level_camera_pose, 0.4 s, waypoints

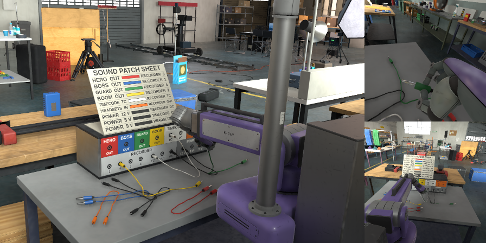R 131 590 1636, 4 87 49, 100 -1 -7, 0, tips 18 36 105, 23 58 104, 7 33 70, -8 29 64, -17 31 57. Base. Camera 751, 1 28 96, 100 -4 0
R533647659504587549600499493000t500500500i500500500m500500500r500500500l500500500 B500500500

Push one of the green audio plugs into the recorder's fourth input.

R522650649504588548600499494000t503514489i499489494l500500501
